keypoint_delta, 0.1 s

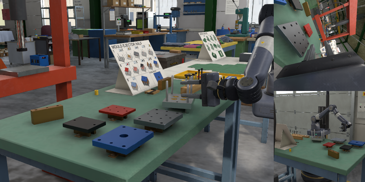R 168 247 1049, -81 11 58, -6 -99 11, 34. Base. Camera 1252, 0 23 97, 100 1 0

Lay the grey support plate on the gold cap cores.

R501526483489476495495476486 B500500500
